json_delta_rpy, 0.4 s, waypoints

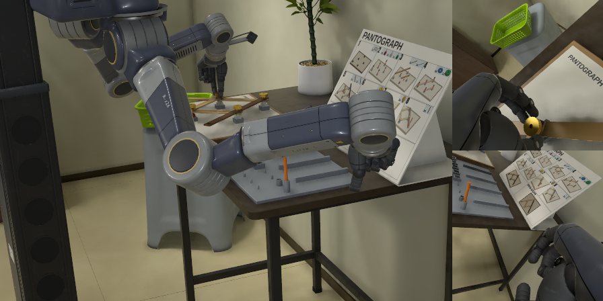R 359 -522 134, 6 30 -95, 70 67 26, 16, tips 18 25 107, 17 69 107, 6 43 74, -10 40 66, -22 39 60. L 538 428 66, 0 1 -100, -22 -97 -1, 21, tips 15 -27 124, 24 -62 126, 7 -63 126, -10 -40 66, -22 -39 59. Base. Camera -366 -1539 629, 40 86 -33, 90 -44 -6

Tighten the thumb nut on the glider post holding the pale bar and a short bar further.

{"right": {"position": {"x": -0.1, "y": -0.1, "z": 0.0}, "thumb": {"thumb_x": -0.1, "thumb_y": -0.1, "thumb_z": 0.0}, "index": {"index_x": -0.2, "index_y": -0.2, "index_z": 0.8}, "middle": {"middle_x": 0.0, "middle_y": 0.0, "middle_z": 0.1}, "ring": {"ring_x": 0.0, "ring_y": -0.1, "ring_z": -0.7}, "little": {"little_x": 0.5, "little_y": 0.7, "little_z": -0.4}}, "left": {"position": {"x": 0.0, "y": -0.5, "z": -0.2}, "grip": 0.02, "thumb": {"thumb_x": 2.5, "thumb_y": -23.0, "thumb_z": -7.1}, "index": {"index_x": -2.1, "index_y": 11.8, "index_z": -3.9}, "middle": {"middle_x": -0.9, "middle_y": 11.1, "middle_z": -5.1}, "ring": {"ring_x": 0.0, "ring_y": -0.5, "ring_z": -2.5}, "little": {"little_x": 1.0, "little_y": 0.0, "little_z": -2.0}}, "base": {"forward": -0.1, "left": 0.0, "turn_left": 0.0}}
